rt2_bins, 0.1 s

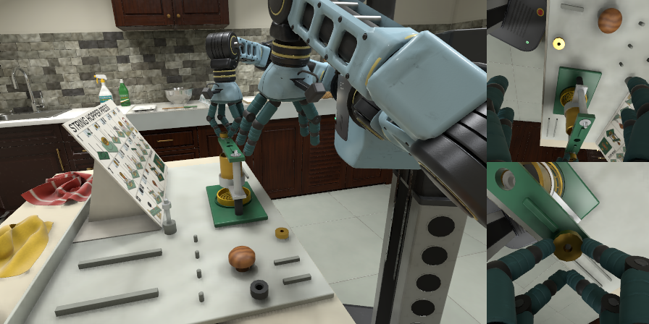R 419 0 193, -1 0 -100, 94 -35 -1, 22, tips 19 -19 130, 19 19 131, -19 3 130, -19 -7 130. L 262 258 242, 14 -21 -97, 85 53 1, 112, tips 18 66 131, 19 -66 131, -19 -67 131, -19 66 131. Base. Camera 229 754 377, 19 -92 -34, -98 -18 -4

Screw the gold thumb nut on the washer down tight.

0 127 128 128 128 128 118 240 128 128 128 128 128 128 128 128 128 128 128 128 128 128 128 128 128 128 0 128 128 128 128 128 128 128 128 128 128 128 128 128 128 128
